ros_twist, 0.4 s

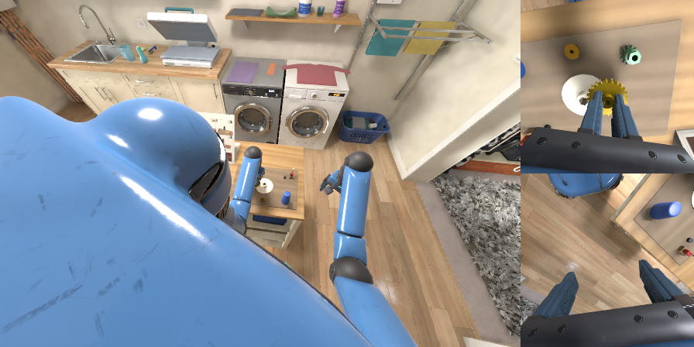R 525 92 238, 0 0 -100, 0 100 0, 94. L 392 439 84, 1 0 -100, -36 93 0, 19. Base. Camera 79 53 886, 38 42 -83, 74 -67 0

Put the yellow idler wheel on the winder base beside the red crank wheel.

right_twist: {linear: {x: 0.000, y: 0.000, z: 0.000}, angular: {x: 0.00, y: 0.00, z: 0.00}}
right_gripper: {position: 0.094}
left_twist: {linear: {x: -0.177, y: 0.164, z: 0.029}, angular: {x: 0.01, y: 0.00, z: 0.04}}
left_gripper: {position: 0.011}
cmd_vel: {linear: {x: 0.000, y: 0.000}, angular: {z: 0.000}}
